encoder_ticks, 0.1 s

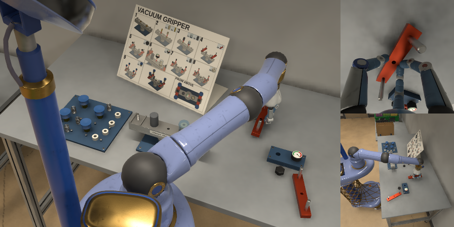R joints -132 -79 -129 43 -53 74 90, 603 -340 31, 0 0 -100, -26 -96 0, 20, tips 0 -29 146, 7 11 142, -4 11 142. Torso joints 572. Base. Camera -602 -137 1145, 73 9 -68, 13 -99 1
548,1147,579,2535,1450,2886,3077,20,0,-29,146,7,11,142,-4,11,142,572,0,0,2048

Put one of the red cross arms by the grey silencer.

547,1142,578,2532,1449,2883,3076,5,0,-3,135,-5,-3,131,8,-5,130,572,0,0,2048
